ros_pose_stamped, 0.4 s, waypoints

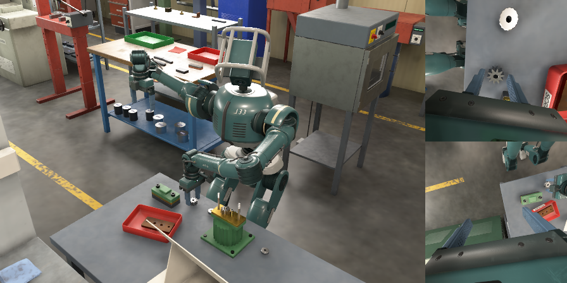R 308 -330 1165, 0 0 -100, 0 100 0, 110. L 342 -11 825, 0 0 -100, 100 0 0, 48. Base. Camera 1287 913 1867, -66 -57 -50, -65 76 0
right_pose: {position: {x: 0.3081, y: -0.3304, z: 1.1647}, orientation: {x: 0.000, y: 1.000, z: 0.000, w: 0.000}}
right_gripper: {position: 0.1100}
left_pose: {position: {x: 0.3420, y: -0.0107, z: 0.8247}, orientation: {x: -0.706, y: -0.708, z: -0.001, w: 0.002}}
left_gripper: {position: 0.0483}
base: {forward: 0.0000, left: 0.0000, turn_left: 0.000}

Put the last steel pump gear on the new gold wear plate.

right_pose: {position: {x: 0.3083, y: -0.3304, z: 1.1647}, orientation: {x: 0.000, y: 1.000, z: 0.000, w: 0.000}}
left_pose: {position: {x: 0.3412, y: -0.0111, z: 0.8121}, orientation: {x: -0.708, y: -0.707, z: -0.001, w: 0.001}}
base: {forward: 0.0001, left: 0.0000, turn_left: 0.000}
